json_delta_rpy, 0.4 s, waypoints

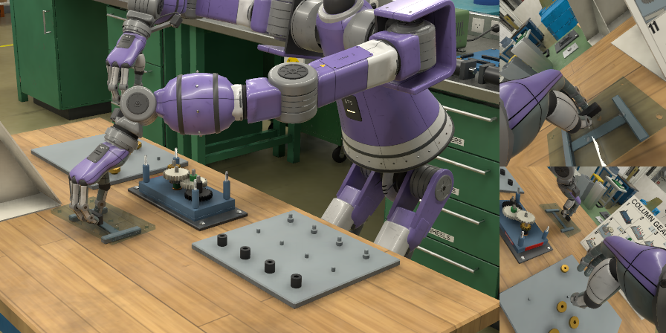R 477 -268 163, 0 0 -100, 90 44 0, 40, tips 15 19 124, 24 74 125, 6 74 126, -10 40 66. L 729 2 36, 0 0 -100, -100 0 0, 7, tips 16 -36 124, 22 -58 126, 4 -57 125, -12 -55 122. Base. Camera 1408 1310 662, -59 -73 -34, -78 63 1

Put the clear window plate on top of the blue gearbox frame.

{"right": {"position": {"x": -0.2, "y": 0.2, "z": 0.0}, "thumb": {"thumb_x": 0.0, "thumb_y": 0.3, "thumb_z": 0.3}, "index": {"index_x": 0.0, "index_y": 0.2, "index_z": 0.0}, "middle": {"middle_x": 0.0, "middle_y": 0.5, "middle_z": -0.5}, "ring": {"ring_x": 0.0, "ring_y": 0.0, "ring_z": 0.1}}, "left": {"position": {"x": -0.1, "y": 0.1, "z": 9.3}, "rotation": {"roll": 0.0, "pitch": 0.0, "yaw": 0.1}, "grip": 0.00, "thumb": {"thumb_x": 0.5, "thumb_y": -22.0, "thumb_z": -9.1}, "index": {"index_x": -1.3, "index_y": 12.9, "index_z": -5.1}, "middle": {"middle_x": 0.3, "middle_y": 3.8, "middle_z": -1.5}, "ring": {"ring_x": 0.6, "ring_y": 3.6, "ring_z": -1.4}}, "base": {"forward": -0.1, "left": 0.0, "turn_left": 0.0}}
